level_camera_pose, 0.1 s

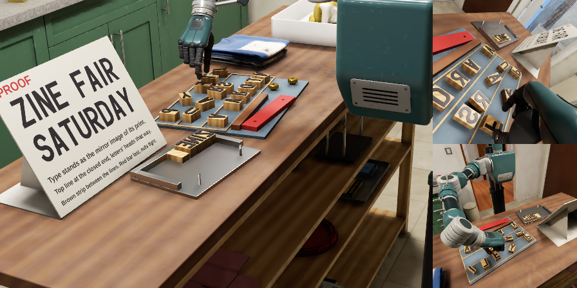R -62 598 1770, 0 100 0, -35 0 -94, 21, tips 15 22 124, 15 71 125, 6 44 74, -10 40 66, -22 39 60. Base. Camera 664, -2 41 91, 100 5 0
R484649692500600500465500406021t500500500i500500500m500500500r500500500l500500500 B500500500

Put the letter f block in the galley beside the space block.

R484652693500600500467500406021t500501500i499500500r500500501
